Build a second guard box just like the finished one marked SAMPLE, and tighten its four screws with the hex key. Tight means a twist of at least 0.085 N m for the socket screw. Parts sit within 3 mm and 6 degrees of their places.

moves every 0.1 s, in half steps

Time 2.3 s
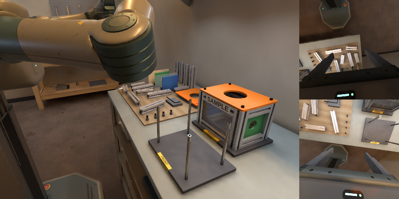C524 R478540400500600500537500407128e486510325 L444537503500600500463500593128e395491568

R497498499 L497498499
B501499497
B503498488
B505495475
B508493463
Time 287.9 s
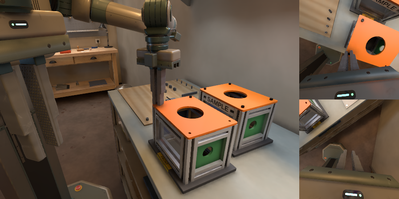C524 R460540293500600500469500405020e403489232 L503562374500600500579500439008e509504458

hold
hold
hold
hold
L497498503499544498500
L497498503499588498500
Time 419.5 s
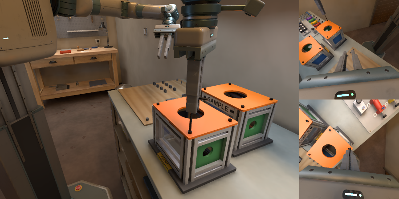C524 R521547332500600501445500417004e458482273 L510537449478571433405500531020e456479542

R496504495500594500500
R497504497500594500500
R495504498500594500500
R495504498500594500500
R495504498500596500500
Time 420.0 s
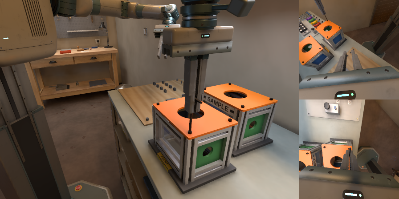C524 R521547332500600500403500474004e458483273 L510537449478571433405500531020e456479542

R495504498500596500500
R495502498500594500500
R495504498500594500500
R495504498500594500500
R495504498500594500500
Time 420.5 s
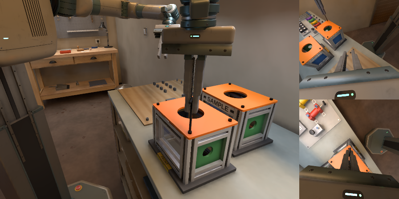C524 R520547332500600500411500545004e458484273 L510537449478571433405500531020e456479542

R496504500500594500500
R496504500500594500500
R496504500500594500500
R496504500500594500500
R496504500500596500500
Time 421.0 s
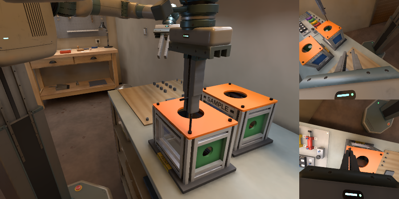C524 R520547332500600500457500590004e458485274 L510537449478571433405500531020e456479542

R496504500500596500500
R496504500502594499500
R496504500502594499500
R496500502500594500500
R496500502500594500500
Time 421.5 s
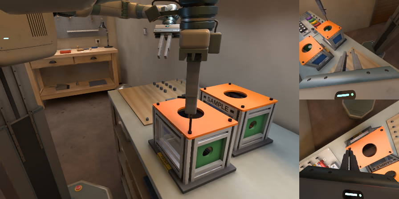C524 R520548332501600500535500594004e458487274 L510537449478571433405500531020e456479542

R496502502500594500500
R498502501500594500500
R498502501500596500500
R498502501500594500500
R497498499500476500500
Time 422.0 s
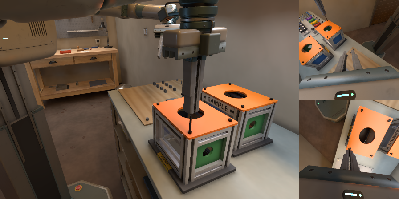C524 R520548333500600500584500554004e458489275 L510537449478571433405500531020e456479542

R497498497500444500500
hold
hold
hold
R497490499500508500500
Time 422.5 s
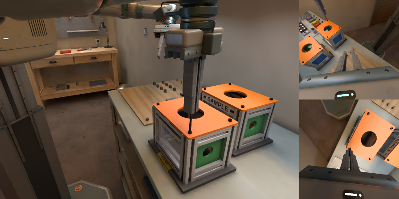C524 R520548333500600500574500567004e458489274 L510537449478571433405500531020e456479542

R497482499499518498500
R497476499499516498500
R499472498499506498500
R505478502500486500500
R514480507500464500500
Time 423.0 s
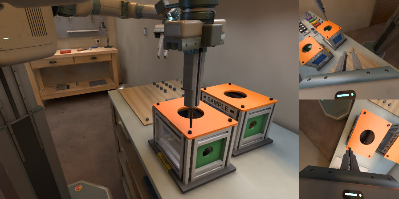C524 R521543333501600499578500563004e458486275 L510537449478571433405500531020e455479542

R520484511500430500500
R524488509500404500500
R526490510500384500500
R527492512500374500500
R527494512500370500500
